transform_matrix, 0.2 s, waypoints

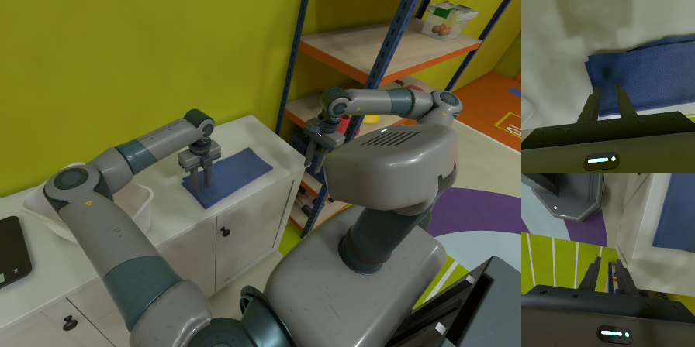R 392 -365 113, 0 0 -100, 100 2 0, 35. L 589 -31 27, 0 -1 -100, 4 -100 1, 33. Camera 22 284 739, 49 -52 -70, -63 -77 13
right matrix: -0.016 1.000 -0.005 0.392 1.000 0.016 -0.003 -0.365 -0.003 -0.005 -1.000 0.113; gripper: 0.035
left matrix: 0.999 0.035 -0.003 0.589 0.035 -0.999 -0.006 -0.031 -0.003 0.006 -1.000 0.027; gripper: 0.033

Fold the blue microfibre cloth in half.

left matrix: 0.999 0.035 -0.003 0.611 0.035 -0.999 -0.006 -0.031 -0.003 0.006 -1.000 0.048
